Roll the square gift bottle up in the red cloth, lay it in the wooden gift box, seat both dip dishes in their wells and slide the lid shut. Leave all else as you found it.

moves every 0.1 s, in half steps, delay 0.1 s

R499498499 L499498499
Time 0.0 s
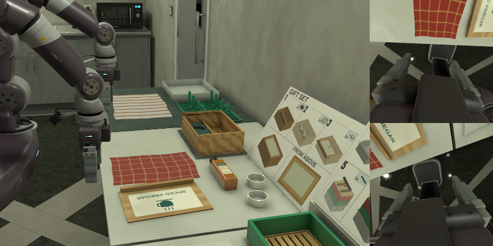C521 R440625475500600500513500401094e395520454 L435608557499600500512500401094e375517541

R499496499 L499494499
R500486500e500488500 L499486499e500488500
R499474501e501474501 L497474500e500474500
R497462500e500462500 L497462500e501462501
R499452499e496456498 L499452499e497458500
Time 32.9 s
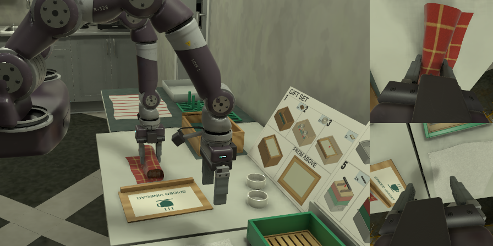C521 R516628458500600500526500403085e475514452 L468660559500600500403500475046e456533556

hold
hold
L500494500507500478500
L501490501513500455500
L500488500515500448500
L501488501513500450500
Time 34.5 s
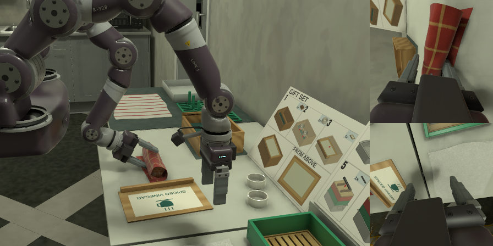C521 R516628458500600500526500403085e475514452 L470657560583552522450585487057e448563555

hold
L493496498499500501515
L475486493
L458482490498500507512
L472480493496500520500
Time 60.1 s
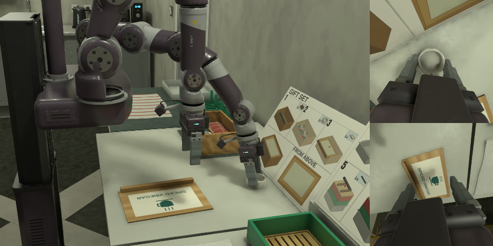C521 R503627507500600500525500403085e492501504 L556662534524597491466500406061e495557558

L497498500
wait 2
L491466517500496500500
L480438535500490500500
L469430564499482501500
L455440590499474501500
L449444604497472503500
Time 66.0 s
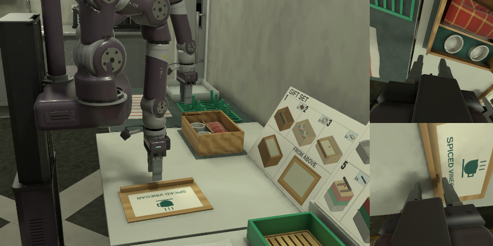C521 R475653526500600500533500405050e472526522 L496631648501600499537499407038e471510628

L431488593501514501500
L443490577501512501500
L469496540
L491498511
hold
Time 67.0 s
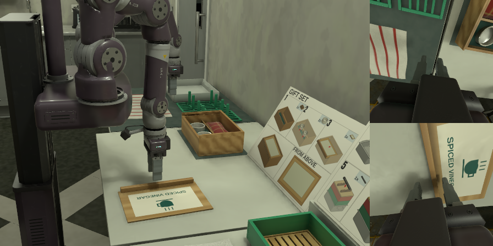C521 R475653526500600500533500405050e472526522 L482629668500600500527500404025e460511640

hold
R507520493500500500490
R513538491500498500500e535540511 Le501500501
R510544491e539544519 Le503500503
R504536496e529538520
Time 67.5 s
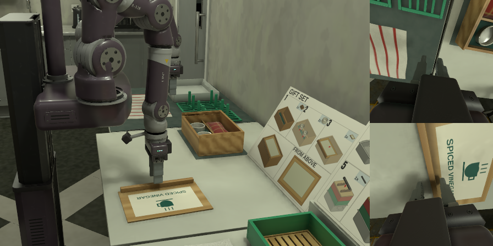C521 R476657525500600500533500406040e476530523 L482629668500600500527500404025e460511640

R499522499
hold
R497498497 L496496496
R499498496500500500460
hold
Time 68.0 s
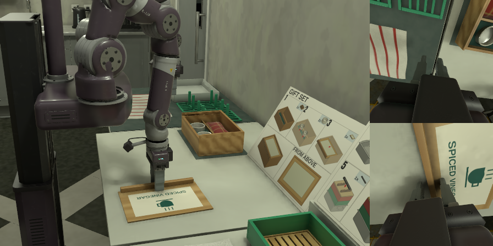C521 R477663524500600500534500406040e479536526 L482629668500600500527500404025e460510640

hold
R499500499
hold
hold
R522466509501498499500e513466502 Le501500501
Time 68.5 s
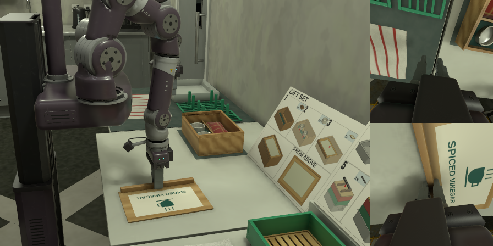C521 R477663524500600500533500406013e480536526 L482630668500600500527500404025e460511640

R541432524501492499500e514432501 Le503500500
R539416548500476500500e503418519 Le500500500
R525418569499460501500e491422538 Le499500499
R518426584499452501500e476436536
R512440587500450500500
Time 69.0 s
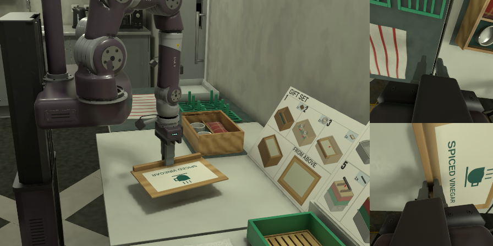C521 R485645536500600500552500415013e480520529 L482630668500600500527500404025e460511640

R495458580500450500500
R479476571500452500500
R469488567501452499500
R463494569503450500500
R460496569501450501500
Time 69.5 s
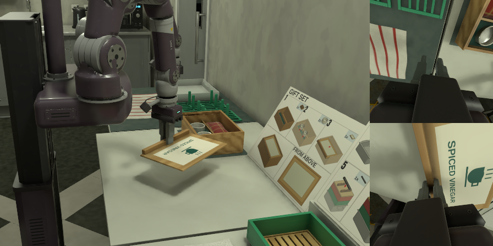C521 R481638557501600500584499446013e472513537 L482630668500600500527500404025e460510640

R457498572500450500500
R456498570500450500500
R453496570500450500500
R452496572501452501500
R452498572503452500500
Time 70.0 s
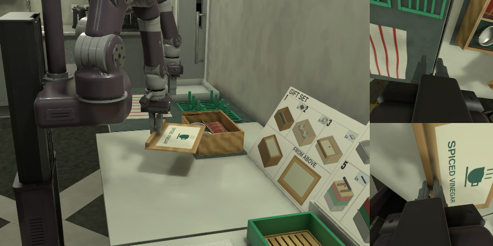C521 R470637575500600499599499488013e463516547 L482630668500600500527500404025e460510640

R459498573501450499500
R467498576500454500500
R474502581501468501500
R480508581503482500500
R485518566
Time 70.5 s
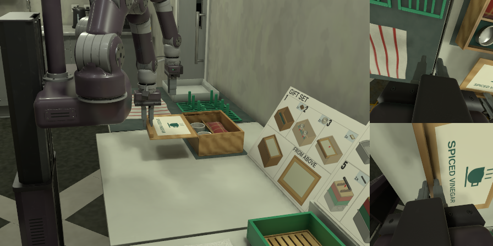C521 R461638596500600499597500525013e456522556 L482630668500600500527500404025e460510640

R488524546
R492518524
hold
hold
hold
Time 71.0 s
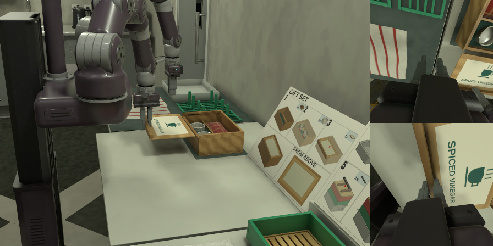C521 R459643605500600500596500526013e454530562 L482630668500600500527500404025e460510640

hold
R507500499500498500500
R517504498
R520504501
R518502502
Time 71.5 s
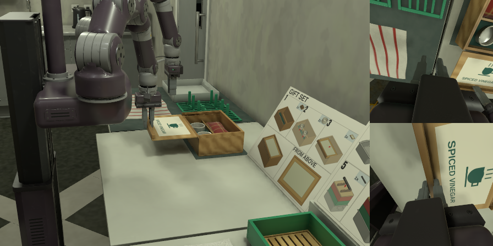C521 R461643604499600500596500527013e455531562 L482630668500600500527500404025e460510640

R515502502
R513502502
R513500502
R515498502
R511498500
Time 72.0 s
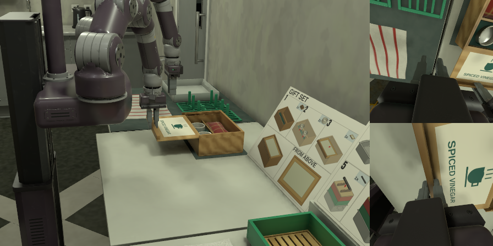C521 R465644606500600500596500527013e458532562 L482629668500600500527500404025e460510640

hold
hold
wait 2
R520498504
R542498510
R558498512500500497500
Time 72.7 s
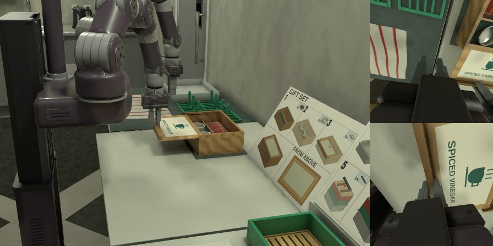C521 R468644607500600500596500527013e460533563 L482629668500600500527500404025e460510640

R565498514
R569498516
R571498519
R573498517
R573498517
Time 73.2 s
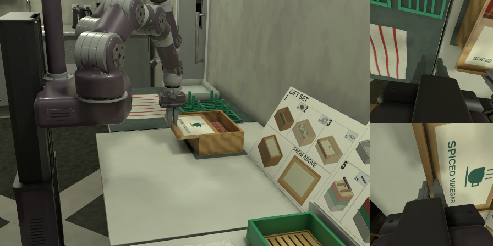C521 R485644612500600500596500527013e469539563 L482629668500600500527500404025e460510640

R569498516
R560498515
R544498509
R525498504
R511498500
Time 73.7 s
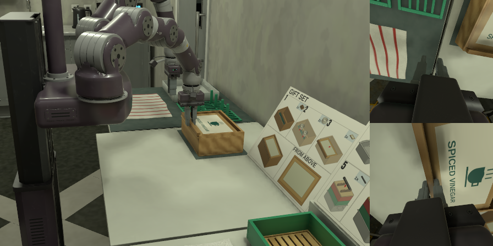C521 R502644616500600500596500527013e478548564 L482630668500600500527500404025e460510640

hold
hold
hold
R504500499501500499517
hold
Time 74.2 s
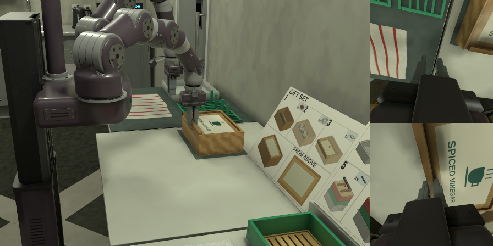C521 R503644616500600500596500528013e478549563 L481629668500600500527500404025e460510640

hold
hold
hold
R496490498
R497464497e501468501 Le500502500
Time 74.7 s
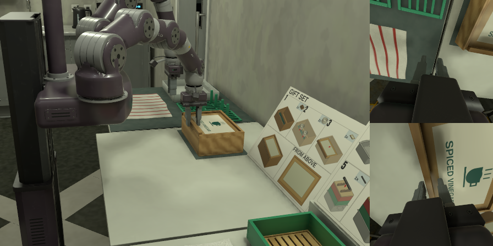C521 R504645617501600500596499527030e478549563 L482629668500600500527500404025e460510640

R496436496501500501510e499440499 Le499504499
R485422484
R470422470500500500537
R450434451
R435450435497500500527
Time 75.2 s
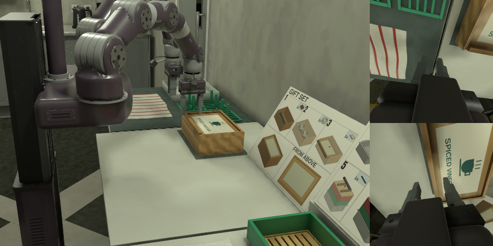C521 R501630614501600501596499528067e476532561 L482630668500600500527500404025e460510639

R427458426
R429462429
R455476454
R482490481
R496498496
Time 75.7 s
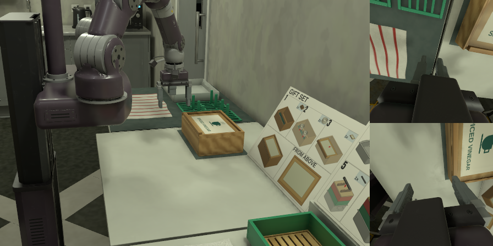C521 R485619598502600501596498528094e467512552 L481629668500600500527500404025e460511639

hold
hold
hold
hold
hold
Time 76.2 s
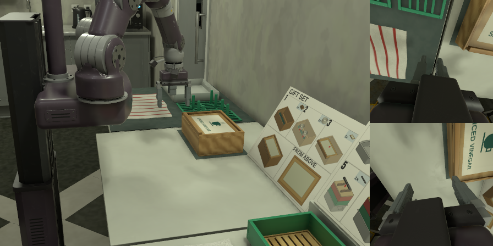C521 R485619598501600500596499527094e467512552 L482630668500600500527500404025e460511639

hold
hold
hold
hold
hold
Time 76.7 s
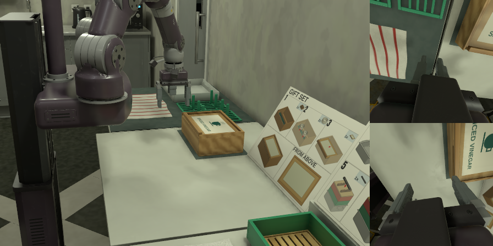C521 R485619598501600500596499527094e467512552 L482630668500600500527500404025e460511639

hold
hold
hold
hold
hold
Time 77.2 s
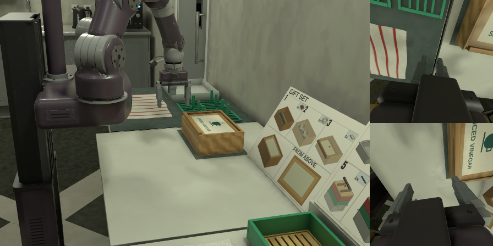C521 R485619598501600500596499527094e467512552 L482629668500600500527500404025e460511639

done
